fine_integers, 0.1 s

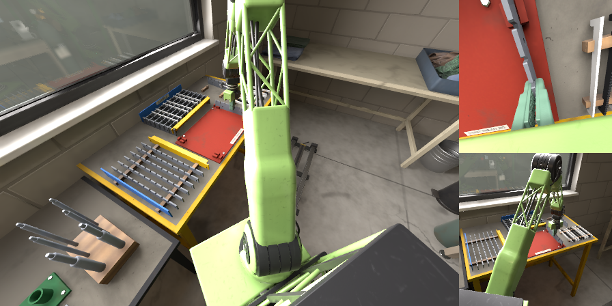R 769 -248 25, -1 -1 -100, 56 -83 0, 5. Base. Camera 9 159 627, 58 -30 -76, -46 -89 0
76910,-24826,2510,29993,9134,-169,466,0,0,0

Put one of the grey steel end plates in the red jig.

76896,-24831,2410,29995,9134,25,1666,9,-18,3
